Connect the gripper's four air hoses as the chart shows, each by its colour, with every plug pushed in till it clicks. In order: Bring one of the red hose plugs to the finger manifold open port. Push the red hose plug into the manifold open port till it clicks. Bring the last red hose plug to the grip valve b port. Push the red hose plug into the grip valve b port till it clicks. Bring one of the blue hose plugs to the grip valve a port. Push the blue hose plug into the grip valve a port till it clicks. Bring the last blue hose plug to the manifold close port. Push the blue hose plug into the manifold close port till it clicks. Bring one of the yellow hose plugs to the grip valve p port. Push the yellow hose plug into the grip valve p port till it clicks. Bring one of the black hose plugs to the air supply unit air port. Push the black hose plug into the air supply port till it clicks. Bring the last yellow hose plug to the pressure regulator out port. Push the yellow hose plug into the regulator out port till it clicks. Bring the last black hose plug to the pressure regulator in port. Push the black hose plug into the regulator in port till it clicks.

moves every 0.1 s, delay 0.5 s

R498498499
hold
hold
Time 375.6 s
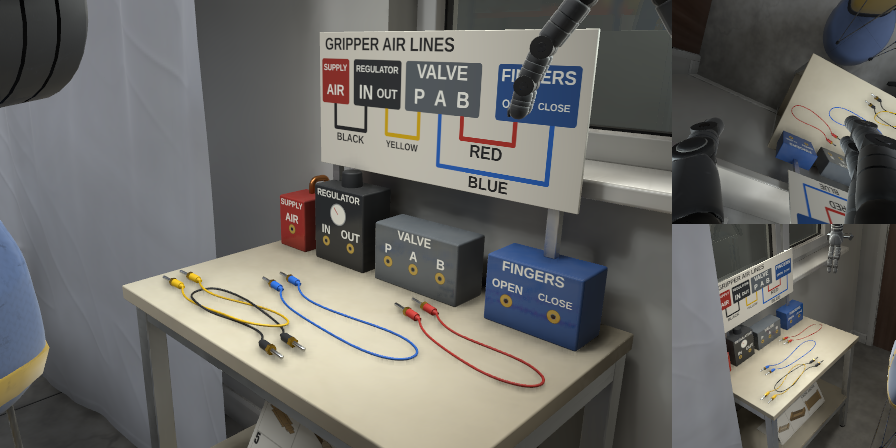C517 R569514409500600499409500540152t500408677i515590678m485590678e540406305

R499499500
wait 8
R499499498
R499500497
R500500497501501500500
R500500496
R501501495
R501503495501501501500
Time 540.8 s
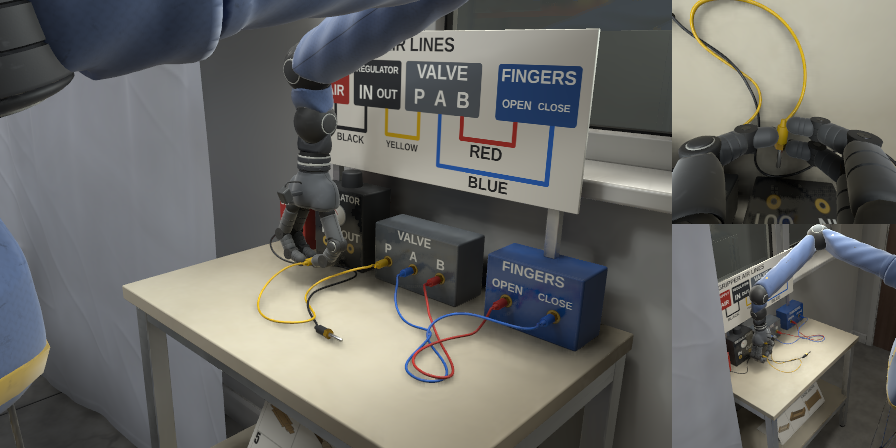C517 R487599519496600496426500567008t500482659i515512660m485513660e543468438

R506498506504500497500
R506498506504500497500
R505497506503500497500
R504497505t500510495i500491496
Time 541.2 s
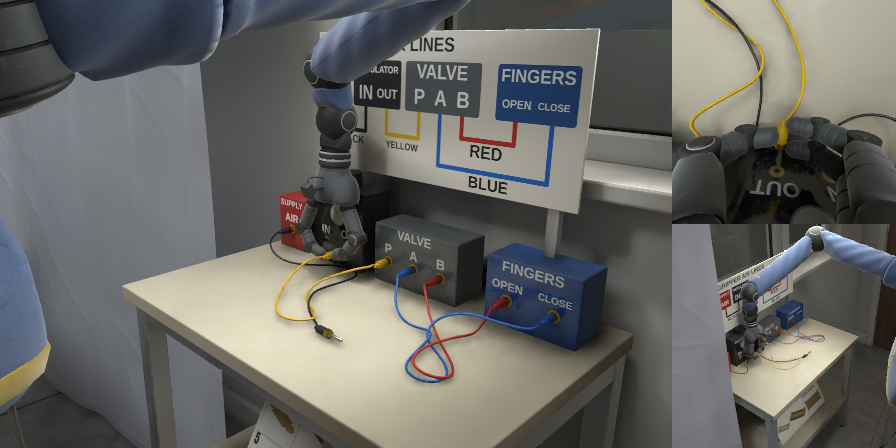C517 R494599526496600495425500566008t500482659i515512660m485513660e541469440

R502498503501500499500t500512493i500490495m500491495
Rt500513493i500489495m500490495
hold
R500498500
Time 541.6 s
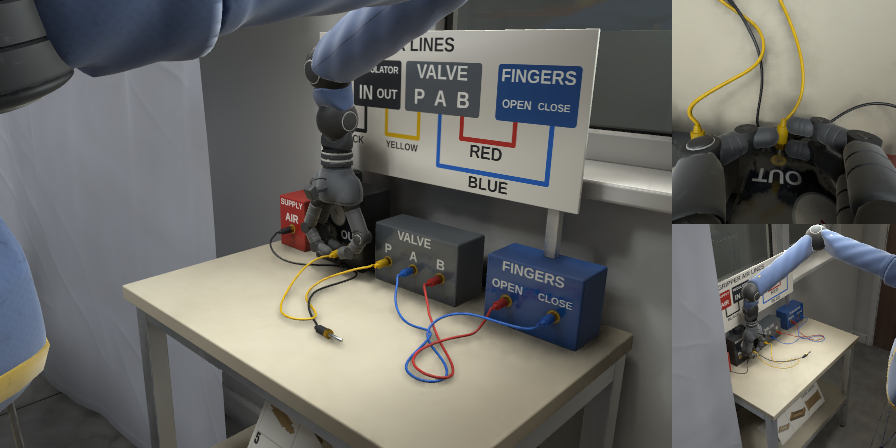C517 R497599529500600500425500566008t500482659i515512660m485513660e541468440

Rt500509495i500494496m500494497
R499498499t500502498i500502499m500502499
R496499496t500497500i500507500m500507500
R493500493t500496500i500507500m500507500
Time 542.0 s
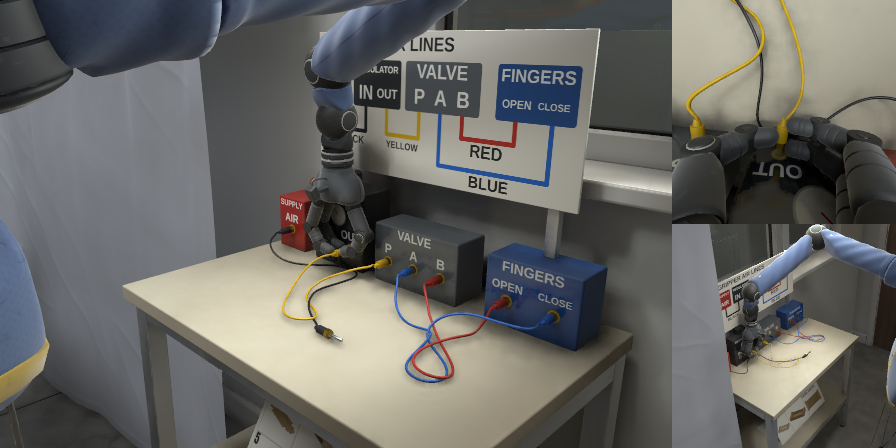C517 R498599530502600502425500566007t500483659i515512660m485512660e541467440

R492501492t500496500i500507500m500506500
R492501492t500498500i500505500m500502500
hold
hold
hold
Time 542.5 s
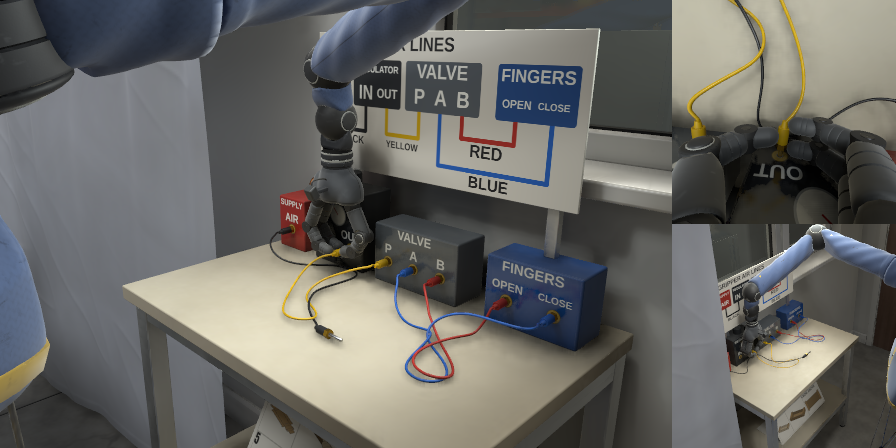C517 R498599529502600502425500566012t500481659i515516660m485516660e542467440

R497499497t500501500
R495499495i500498500
hold
R497498499i500497500
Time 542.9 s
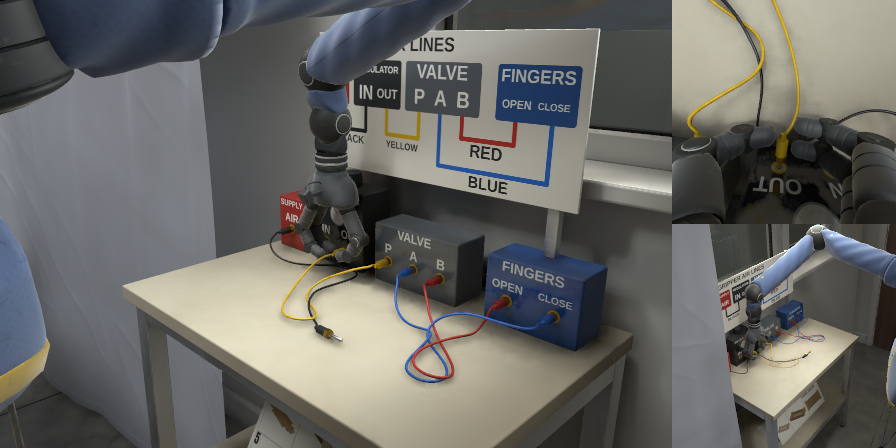C517 R495600527502600502425500566020t500479659i515522660m485520660e543468439

hold
hold
Rt500504500i500495500m500496500
Ri500495500m500495500
Rt500504500i500495500m500495500
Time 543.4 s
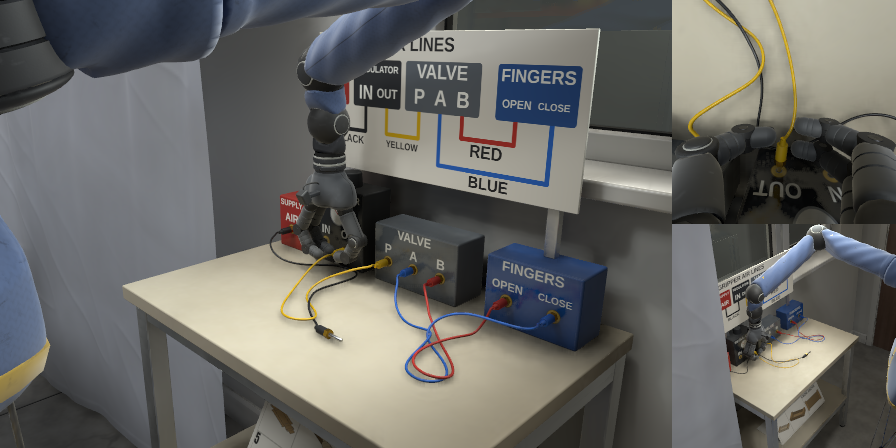C517 R494600526502600502425500566019t500479659i515521660m485520660e543468439

Rt500504500i500494500m500495500
Rm500495500
Rt500498500i500494499m500495500
Ri500494499m500501500
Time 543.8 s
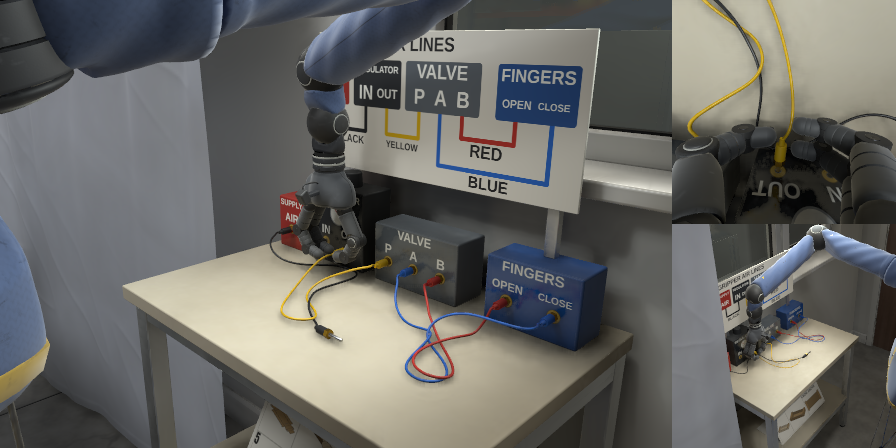C517 R494600526502600502425500566016t500480659i515518660m485519660e543468439

Ri500494499m500501499
R500499499i500494499
Ri500494499
Rt500503499i500498499m500499500
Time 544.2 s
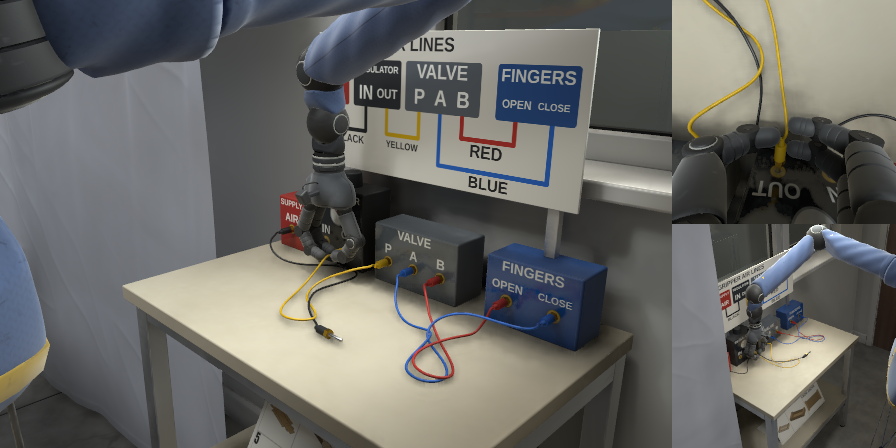C517 R494600526502600502425500566006t500485659i515513661m485513660e543468439

Rt500507497i500496497m500495498
Rt500510495i500494495m500492496
Rt500510495i500492495m500492496
hold
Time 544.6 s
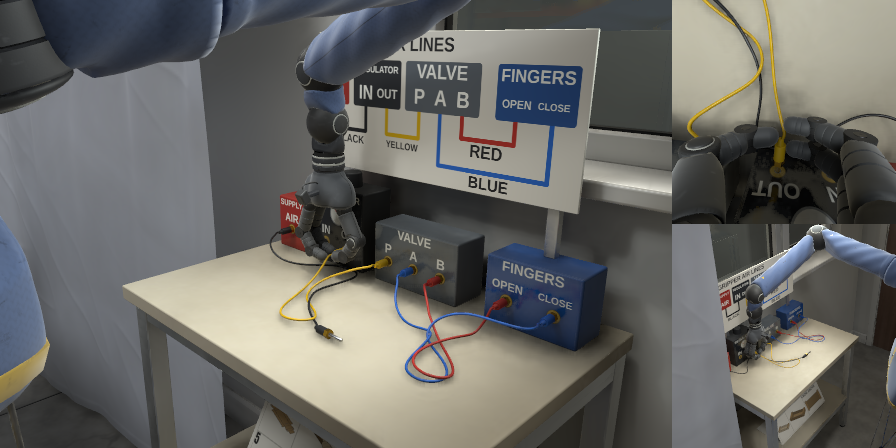C517 R494600526502600502425500566007t500482659i515508661m485514660e543468439

Rm500492497
R498498499
R499498499
R500499500i500493497m500491496
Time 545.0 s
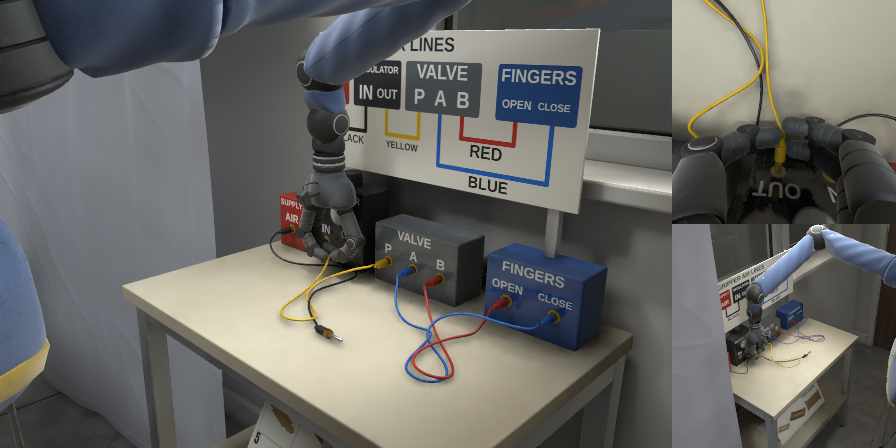C517 R494600526502600502425500566002t500486658i515506660m485513660e543468439

R502499502
R503498504
R505498506e497499503
R508498507
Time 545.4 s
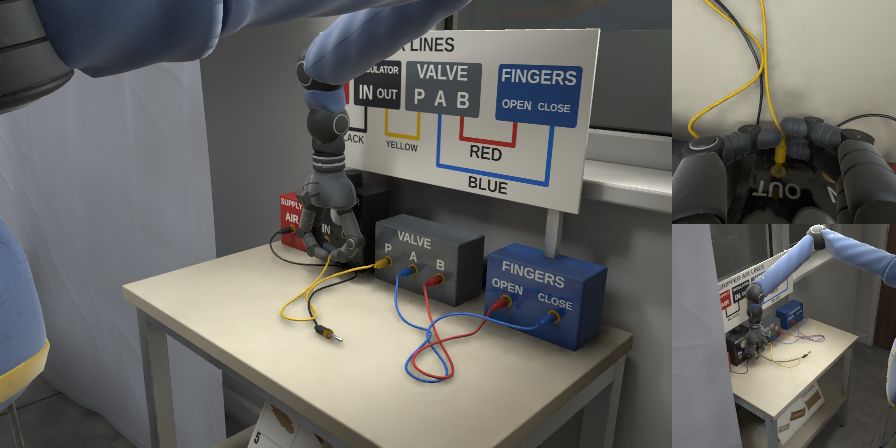C517 R494600526502600502425500566000t500486657i515505659m485513660e543468439

R509498508
R509498509
R508499508
R508498507
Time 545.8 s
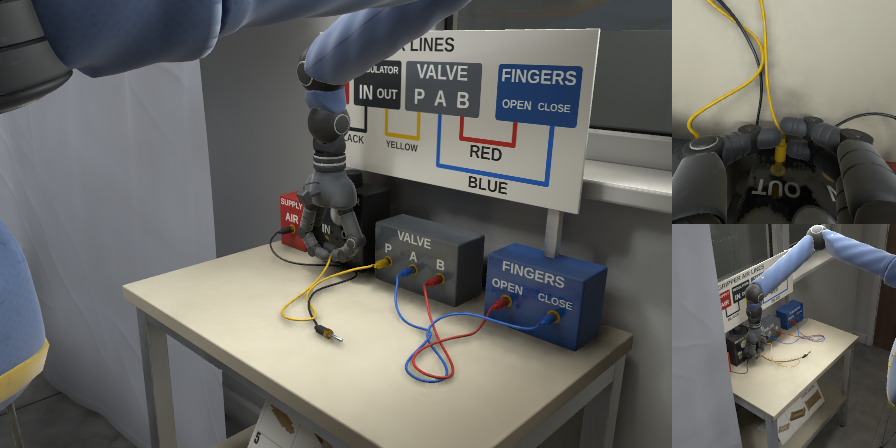C517 R495600526501600502425500566000t500486658i515504659m485513660e543468439

R507498507
R507498507
R505498505
R503498503
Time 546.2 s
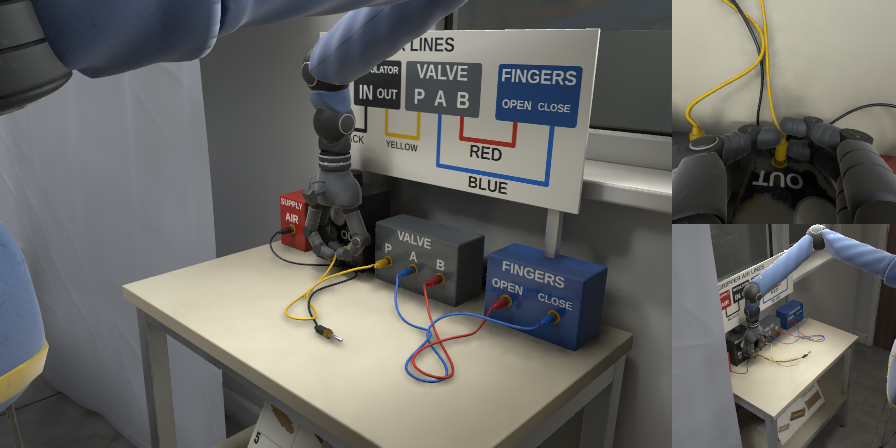C517 R497600529502600502425500566000t500486657i515504659m485513660e542468440

R502498502
R501498501
R501497501
hold
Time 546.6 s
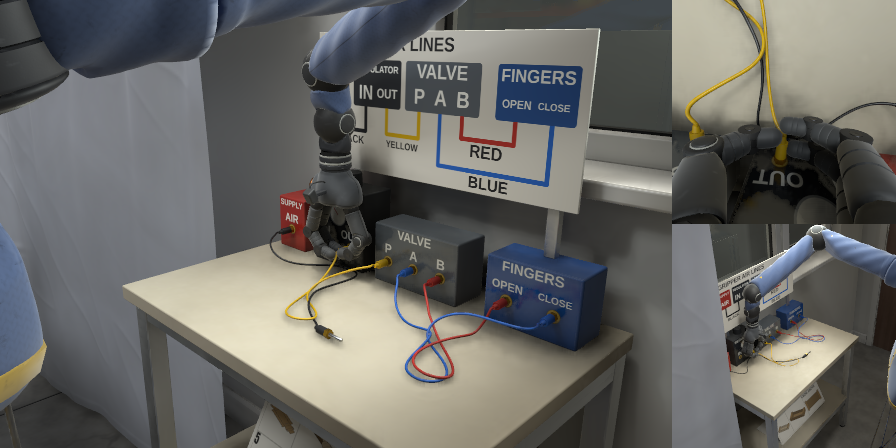C517 R497600529502600502425500566000t500486657i515504659m485513660e541468440

R501498501
hold
hold
R500498500t500502498i500502498m500497497
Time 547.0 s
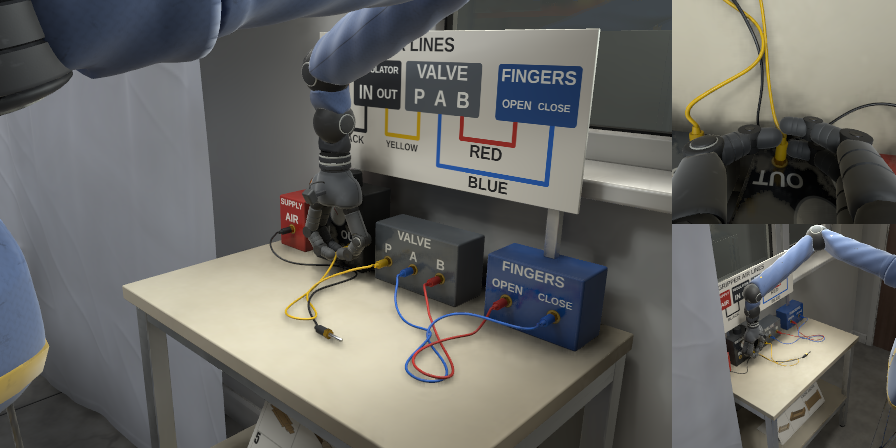C517 R497600528502600502425500566000t500486658i515504659m485513660e542468440

R498497499t500489500i500517500m500510499
R495494494t500481501i500522500m500514499
R490488487t500479502i500522501m500516500
R487479475t500488501i500517501m500513501e508488487
R487472464500502500500i500509501e512482479
R490472455499509500500
R493477450499519501500m500501500
R496483449499530501500e522499467
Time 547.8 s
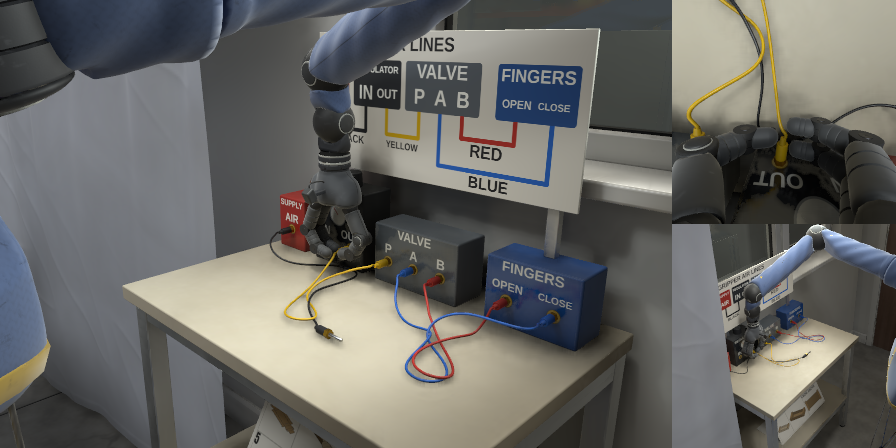C517 R497599528502600502425500566018t500477658i515516659m485520659e542468439

R497489449498539502500t500501500e521501467
R498494450498543502500
R499498452498544501500
R500504450498544501500e520513467
